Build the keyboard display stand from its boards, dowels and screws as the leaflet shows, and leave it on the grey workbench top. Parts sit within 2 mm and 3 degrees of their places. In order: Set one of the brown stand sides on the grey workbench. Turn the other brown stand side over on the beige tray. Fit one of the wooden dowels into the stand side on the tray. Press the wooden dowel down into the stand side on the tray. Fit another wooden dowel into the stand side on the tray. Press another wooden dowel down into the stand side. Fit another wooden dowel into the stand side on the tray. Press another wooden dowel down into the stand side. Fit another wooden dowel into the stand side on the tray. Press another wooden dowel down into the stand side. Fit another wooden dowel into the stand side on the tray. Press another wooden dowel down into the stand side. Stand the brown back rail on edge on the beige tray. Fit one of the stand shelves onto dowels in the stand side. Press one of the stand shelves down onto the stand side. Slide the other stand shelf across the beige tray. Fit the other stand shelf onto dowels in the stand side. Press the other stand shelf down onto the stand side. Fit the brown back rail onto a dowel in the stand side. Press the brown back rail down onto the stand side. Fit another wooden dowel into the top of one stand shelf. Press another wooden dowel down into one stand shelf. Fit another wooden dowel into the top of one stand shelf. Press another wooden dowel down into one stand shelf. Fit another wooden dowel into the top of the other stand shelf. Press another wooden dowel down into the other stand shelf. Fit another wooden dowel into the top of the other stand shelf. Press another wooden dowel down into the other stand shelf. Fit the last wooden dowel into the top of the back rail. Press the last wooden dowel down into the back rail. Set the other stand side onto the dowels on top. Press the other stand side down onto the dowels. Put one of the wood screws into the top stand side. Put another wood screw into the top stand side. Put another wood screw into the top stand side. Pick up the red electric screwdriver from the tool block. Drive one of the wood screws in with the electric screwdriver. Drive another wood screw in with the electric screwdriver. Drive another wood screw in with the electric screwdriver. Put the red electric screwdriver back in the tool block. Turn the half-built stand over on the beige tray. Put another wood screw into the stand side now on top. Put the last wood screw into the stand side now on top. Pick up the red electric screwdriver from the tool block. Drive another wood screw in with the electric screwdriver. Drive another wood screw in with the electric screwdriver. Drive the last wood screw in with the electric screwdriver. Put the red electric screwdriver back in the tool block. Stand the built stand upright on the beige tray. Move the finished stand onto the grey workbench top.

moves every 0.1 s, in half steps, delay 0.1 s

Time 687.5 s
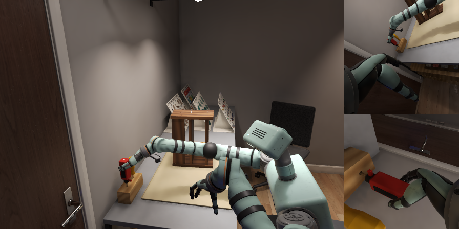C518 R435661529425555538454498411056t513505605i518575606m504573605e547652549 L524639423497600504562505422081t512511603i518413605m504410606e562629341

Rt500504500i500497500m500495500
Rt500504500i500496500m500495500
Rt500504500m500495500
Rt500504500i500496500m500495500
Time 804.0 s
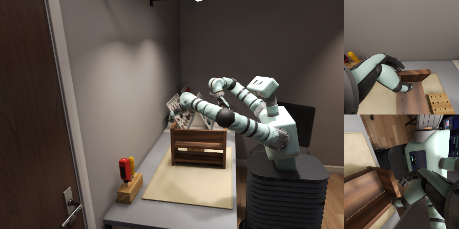C518 R573627619466585460594534492044t512511604i518568605m503568605e604593696 L502627615517574565596472507044t512489604i518432605m504432605e562599528

R515496469501510473500 L489494532483522524500
R514504473503508474500 L490502528483522524500
R511510478503508474500 L491508522483522524500
R509520484503508476500 L493518517484520520500
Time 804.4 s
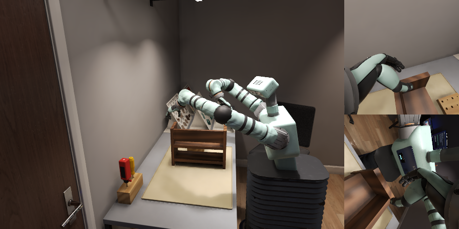C518 R577628612484592465598511485044t512511604i518568605m503568605e597594688 L498627622512586549599492491044t512489604i518432605m504432605e560599539

R508532488502506480500 L497530510487516517500
R506542493 L499542504493508510500
R502546499 L502544501
R502528501500502500500 L504528499
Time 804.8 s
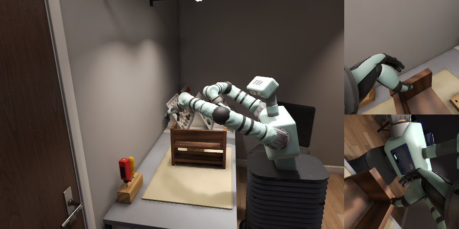C518 R578635610494594466598500482044t512511604i518568605m503568605e594598687 L497634624508591541598500481044t512489604i518432605m504432605e559601540

hold
R504498499
hold
R502500501e500494494 L502498501
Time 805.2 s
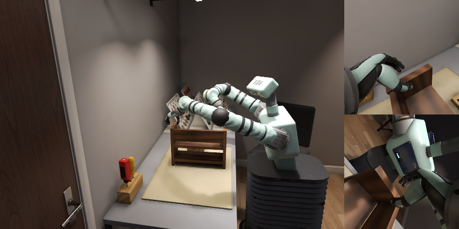C518 R578639610494594467598500481044t512511604i518568605m503568605e593600688 L497638624507591541598500482044t512489604i518432605m504432605e559602539

R500514500e499500498 L502510501
R501530498e492514500 L502522499
R501536498e489520501 L502528499
R500534500e487524501 L502528499501500498500
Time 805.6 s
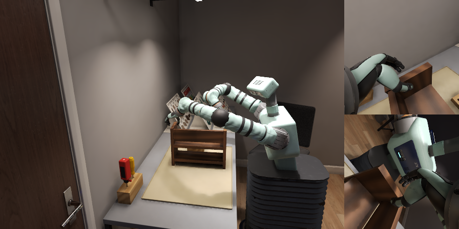C518 R578642610494594466598500481044t512511604i518568605m503568605e593600688 L497641624507591541598500482044t512489604i518432605m504432605e558604539

R502532501e491522504 L504524499
R504526499e494514500 L504522499e495510503
R504514499 L504522499e497508503
L504518499
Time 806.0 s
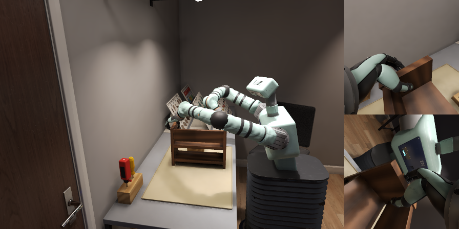C518 R577650610494594466598500481044t512511604i518568605m503568605e591604689 L497648624508591541598500482044t512489604i518432605m504432605e557606538

R502498499500498500500 L504510501
L502502501
hold
hold
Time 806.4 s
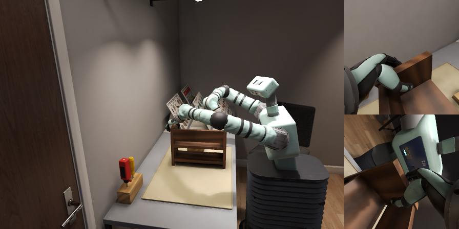C518 R577651610494594466598500482044t512511604i518568605m503568605e591604689 L497651624508591541598500482044t512489604i518432605m504432605e557607538

L504496499
hold
Rt500505500i500495500m500495500 Lt500495500i499505500m500505500
hold
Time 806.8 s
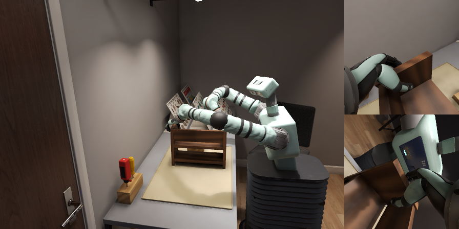C518 R577651610494594466598500482044t512511604i518568605m503568605e591604689 L497651624508591541598500482044t512489604i518432605m504432605e557607538

Rt500505500i500495500m500495500 Lt500495500i500505500m500505500
Rt500504500i500496500m500495500 Lt500496500i500505500m500505500
Rt500504500i500496500m500495500 Lt500496500i500505500m500505500
Ri500496500m500495500 Lt500496500i500505500m500505500
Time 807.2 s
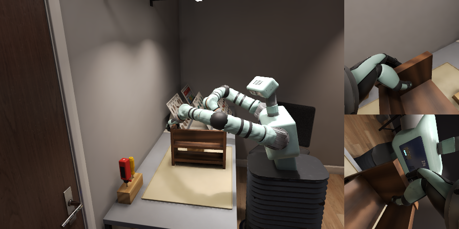C518 R577651610494594466598500482031t512517604i518561605m503560605e591604689 L497651624508591541598500482030t513483604i518440605m504440605e557607538

Rt500504500i500496500m500495500 Lt500496500i500505500m500505500
Rt500504500i500496500m500495500 Lt500496500i500505500m500505500
Ri500496500m500495500 Lt500496500i500505500m500505500
Rt500504500i500496500m500495500 Lt500496500i500505500m500505500
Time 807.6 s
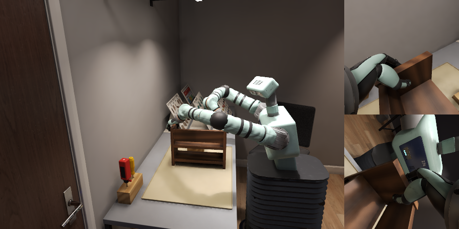C518 R577651610494594466598500482022t512521604i518557605m503555605e591604689 L497651624508591541598500482022t513479604i518445605m504445605e557607538

Rt500504500i500496500m500495500 Lt500496500i500502500m499500500
Rt500504500i500496500m500500499 Lt500496500i500500499m500499500
Rt500504500i500495500m500500499 Lt500495500m500499499
Rt501500500i500499500m500498499 Lt500495500
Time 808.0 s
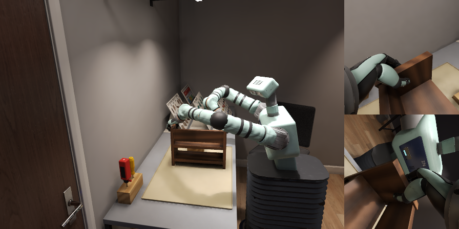C518 R577651610494594466598500482016t513525605i518552606m503554605e591604689 L497651624508591541598500482016t513474605i518445605m503445605e557607538

Rt502521493i499487495m501490497 Lt500499500m500501500
R502498501t505539478i499474486m501483493 Lt502480492i499514496m500509497
Rt509548463i499466478m501479489 Lt506462477i499527487m501516493
Ri499467478 Lt509453462i499535479m501521489
Ri499466478m501478488
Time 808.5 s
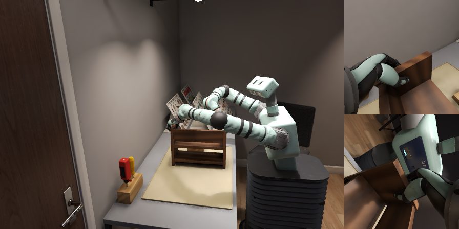C518 R577651610494594466598500482011t513528604i517551605m504551605e591604689 L497651624508591541598499481012t513471604i517447605m504446605e557607538

Lt509454462
hold
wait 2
R502490501 L501490498500500500500
R502482501 L501482498
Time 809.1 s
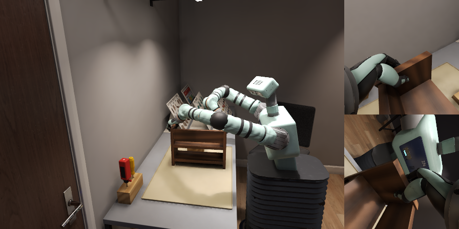C518 R577651610494594466598500482011t513528604i518551605m503551605e591604689 L497650624508591541598500481011t513470604i517447605m502447605e557607538

R502470499 L502470499
R507460498 L504458499
R511454499 L509448496
R510442501 L509438496
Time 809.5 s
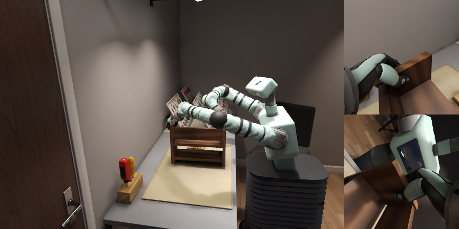C518 R577646610494594466598500482011t513527604i518550605m503551605e592602688 L497646625509591541598499481011t512470604i517447605m502447605e558605538

R506440502 L507438498
R504450501 L505448497
R504470501 L502468499
R504486499
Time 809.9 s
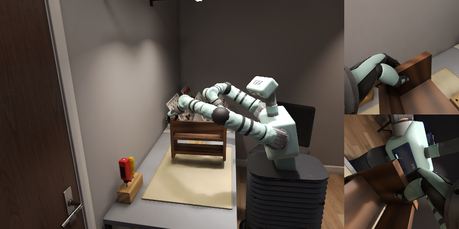C518 R577636610494594466598500482011t513527604i518550605m503551606e594598687 L497636624508591541598500481011t512470604i517447605m502447605e559601539

R504492499 L505490497
hold
hold
hold
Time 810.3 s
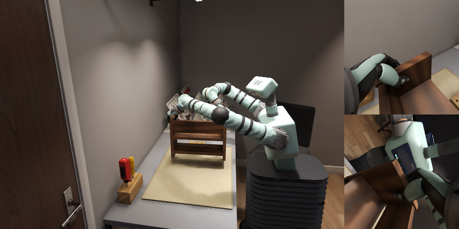C518 R577636610494594466598500482011t513527604i518550605m503551606e594598687 L497636624508591541598500481011t512470604i517447605m502447605e560601539

hold
hold
hold
B500497500
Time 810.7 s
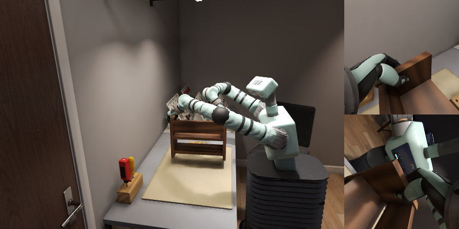C518 R577636610494594466598500482011t513527604i518550605m503551606e594598687 L497636624508591541598500481011t512470604i517447605m502447605e560601539

L507490498 B500490500
B500479500
Rt508547462 B500467500
B500458501
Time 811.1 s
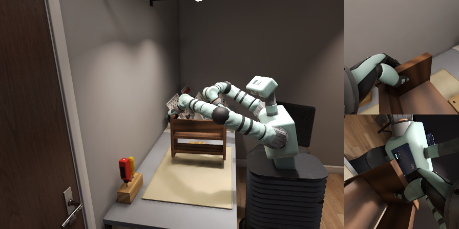C518 R578636614495594467598500482009t513528604i518549605m503550605e595598692 L498636629508590542598500481009t512469604i517448605m502447605e560601544

Rt509546462i498467478m501478488 Lt510456462i499534479m502520490 B500450501
Rt510546463i498466477 B501443500
Li498534478 B501439500
Rt510546462i498465476m501477487 Lt510455462i498535477m500521489 B500436501
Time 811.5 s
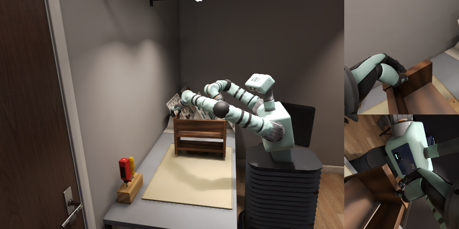C518 R584635642494594466598500482000t512553592i517534599m504537600e601597720 L504634657508591542598500481000t513451596i517461601m504455602e566600572

R502504499t507520483i499481486m501490495 L506508500t508473476i499522484m500515492 B500435501
Rt506517486i499484489 Lt508477479i499517488 B500437500
Rt500480514i501512508m499509508 Lt500515510i501490507m500499503 B500441500
Ri501510507 Lt501515510m500500503 B501447501
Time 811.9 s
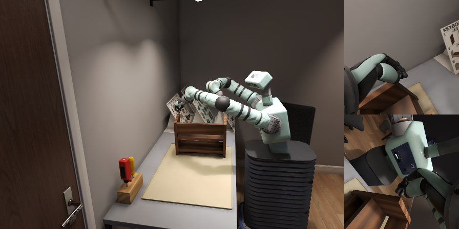C518 R590636670494594466598500482000t512555593i517535600m504533599e606598747 L510636684508591541598500482000t512450596i517462601m504457603e572601599

Rt501483512i501506505 Li500494504m500501502 B501454501
Rt503501500i498489494m500501500 Li500500501m500502500 B500463500
Rt506518484i497474482m501494495 Lt503493496i498512495m501507496 B500473500
Rt506521481i495473481m501492494 L502496492t507475481i497524485m501514491 B500484500
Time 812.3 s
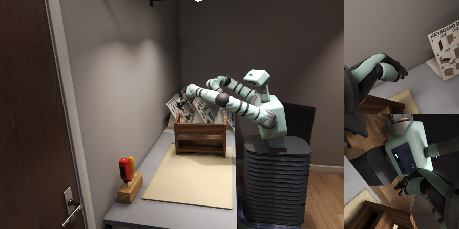C518 R593636687494594466598500482000t513555595i519536602m504534601e609598763 L513636701508591541598500482000t512451599i518458604m503457605e575601615

Rt508524475i496476481m501490493 Lt510467466i497531475m502519486
Rt508521479 Lm502519487
Lt510470469i498524481
Rt508520481i498481485 Lt509475475i498519485m501512492
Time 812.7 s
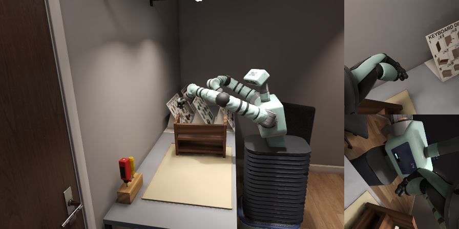C518 R593636687494594466598500482000t512559592i516531599m504532599e609598765 L513636701508591542598500482000t512441592i517469598m504467599e576601617

Lt508481482i499517487m500505497
Lm500505497
Rt509520480i498480484 Lt508480481
Lt508480480i498519485
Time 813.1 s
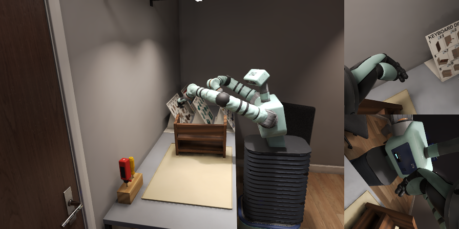C518 R593636688494594466598500482000t511559592i517531599m504532599e609598765 L513636702508591541598500482000t512441592i517468599m504468598e576601617

hold
hold
R502488494t508519482i498482485m501494496 L502488494t508482482i498518486
R501478488t505508494i499490493m500499500 L501478488t505493494i499509494m500500501
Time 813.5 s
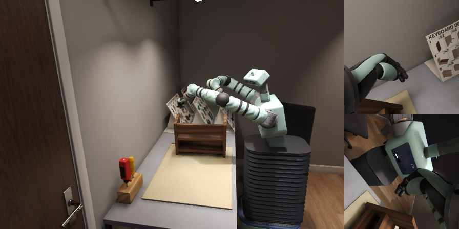C518 R593635687494594466598500482000t511559592i517531599m504532599e609598764 L513635701508591541598500482000t512441592i517468599m504468598e576601617

R501476484t502483508i501509503m499512504 L501474484t502518508i501492503m499487505
R501476484t502475512i501514506m499513506 L501474484t501526512i501486506m499486506
R500476485t501470511i501517505m498518505 L500474485t501531512i501482506m499482506
R499478487t500465511i501521504m499520505 L499476487t500536512i501479505m499481506
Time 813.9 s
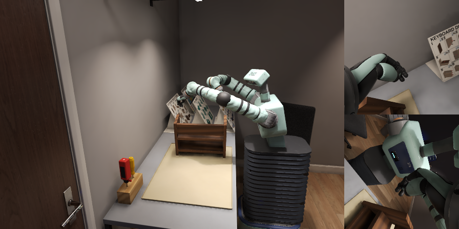C518 R593630684494594466598500483000t512556594i517537602m504534599e609596762 L513631698508591541598500482000t512444593i518462601m504466599e576599615

R502486492t500460511i502525503m498527506e483522493 L502484492t500541512i502475504m498472507
Rt500455512i502529504m498529508e471550500 Lt500545512i502472504m498469508
Rm499528509e466564501 Li502473504m498469509
Ri499519503m501519503e468566495 L502498501m500480503e499504504
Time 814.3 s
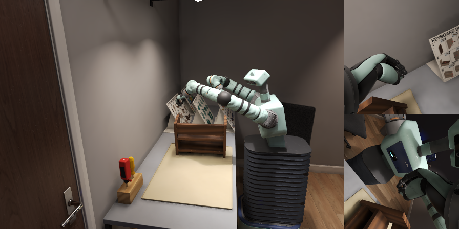C518 R592628682494594467598500483013t512531602i519557605m502555604e605600760 L512628697508591541598500482010t512467602i519444605m502445604e577598615

Re470564489 Li498494500m501492500
R499484481t500499500i499498500m500501500e473540469 L497494480504500499500t500500499i498503500m501501500
R492458450t500498500i499501500m500502500e480494438 L486488446511500499500t500502500i498499500m501498500
R487448421e490466420 L478488419515500498500
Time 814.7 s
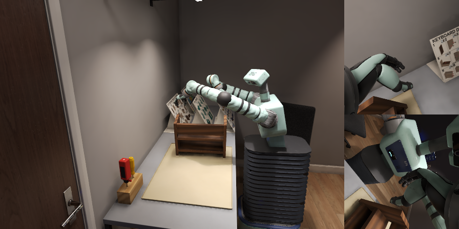C518 R592626680494594466598500483041t512512605i518566606m503566605e599612757 L511628694508590544598500482040t513487604i518435606m503434605e577599613

R485450406e496460405 L477488408515498498500
R483464401498500501500 L477494408515498500500
R483480401 L477498412513498499500
R482502403497502503500 L481500415508498500500
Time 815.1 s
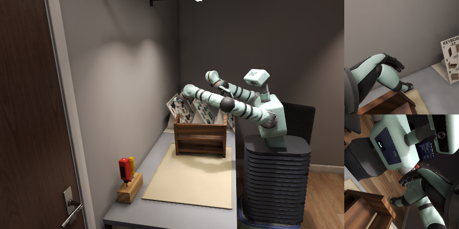C518 R587617656495594466599499483045t512511605i517568606m503568605e598603730 L505626672508583555599501483045t512489605i517432606m504432605e578604594

R482524410 L485504416506498500500
R485548423 L490512418504500499500
R490568441 L499520425499504498500
R494570465 L503530447
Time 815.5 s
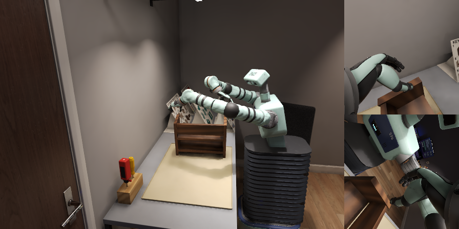C518 R583627638494594466598499482045t512511605i517568606m503568605e599607713 L502630653509582557598501483045t512489605i517432606m504432605e582609583

R499558489e485546500 L504538480
R503536503498500501500 L504530499
R503514505 L503512503
hold
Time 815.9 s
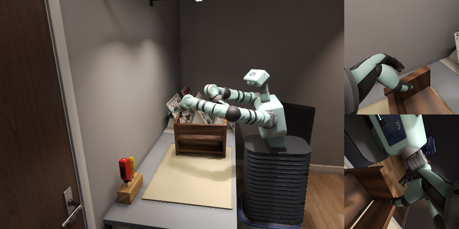C518 R582636637494593465598500482045t512511605i517568606m503568605e596614714 L502636650510582556598500482045t512489605i517432606m504432605e582612580

hold
hold
L503498503
hold
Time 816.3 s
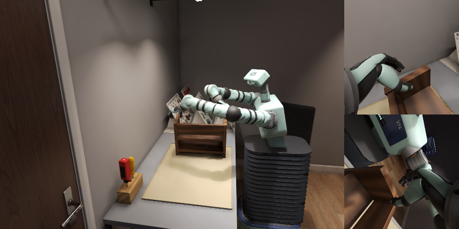C518 R583636636494593465598500482045t512511605i517568606m503568605e597614714 L502636650510582556598500482045t512489605i517432606m504432605e582612580

R504498507
hold
hold
hold
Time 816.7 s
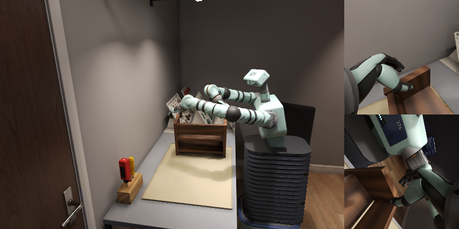C518 R583636637494593465598500482045t512511605i517568606m503568605e596614714 L502637650510582556598500482045t512489605i517432606m504432605e582612580

R504510501 L504510501
R504524501 L503524503
R502528501 L503528505
R501526502 L503526503
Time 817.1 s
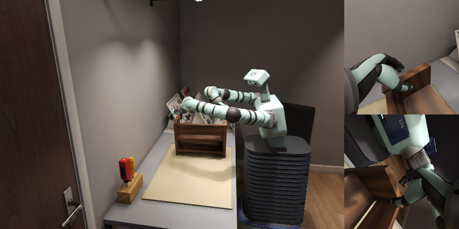C518 R582641637494593465598500482045t512511605i517568606m503568605e595617715 L502641650510582556598500482045t512489605i517432606m504432605e582614580

R505524504 L506524502499502498500
R506524502 L505520504
R504522501 L503522503500500500500
R503518503 L504520501
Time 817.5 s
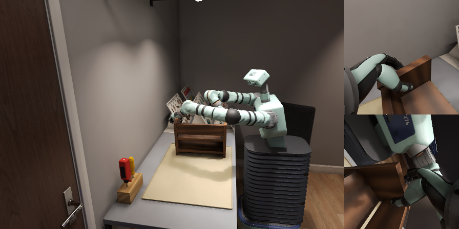C518 R583646637494593465598500482045t512511605i517568606m503568605e594620716 L502646651511582556598499482045t512489605i517432606m504432605e582616579

R503510503 L504510501
hold
R504498501
hold
hold
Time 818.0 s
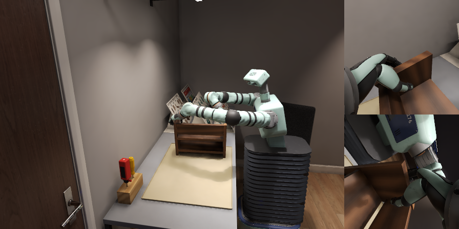C518 R583649637494593465598500482045t512511605i517568606m503568605e594622716 L502649651511582556598499482045t512489605i517432606m504432605e582617579

hold
L501496502
L499496504
hold
hold
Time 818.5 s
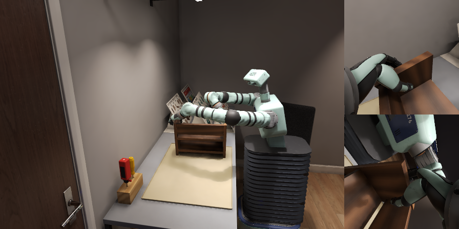C518 R583649637494593465598500482045t512511605i517568606m503568605e594622716 L502649651511582556598499482045t512489605i517432606m504432605e581617579

hold
Rt500505500i500496500m500496500 Lt500495500i500504500m500504500
Rt500506500i500495500m500495500 Li500505500m500505500
Ri500495500m500495500 Lt500495500i500505500m500505500
Rt500505500i500494500m500495500 Lt500495500i500506500m500505500
Rt500504500i500494500m500495500 Lt500496500i500506500m500505500
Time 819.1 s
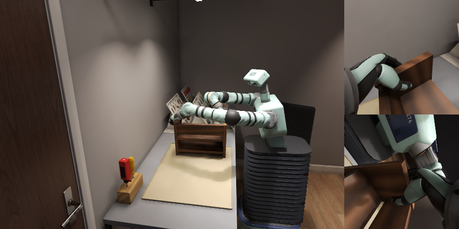C518 R583649637494593465598500482036t512515605i517563606m503563605e594622716 L502649651511582556598499482036t513485605i517437606m504436605e581617579

Rt500504500i500493500m500495500 Lt500495500i500506500m500505500
Rt500505500i500493500m500495500 Lt500495500i500506500m500505500
Rt500505500i501493500m500495500 Lt500495500i500506500m500505500
Rt500505500i501493500m500495500 Lt500495500i500506500m500505500
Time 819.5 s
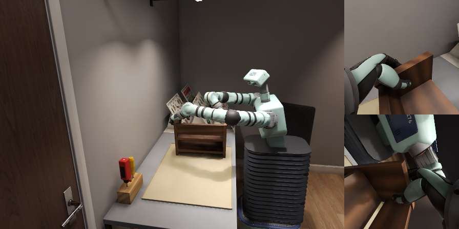C518 R583649637494593465598500482022t513521605i517555606m503557605e594622716 L502649651511582556598499482023t513479605i517445606m504443605e581617579

Rt500505500i500498499m500495500 Lt500495500i500506500m500505500
Rt500505500m500495500 Lt500495500i500503500m500505500
Rt500505500m500500499 L503498503t500499500i500501499m500503500
Rt502517494i499485495m500494497 Lt502482493i499514494m500505497
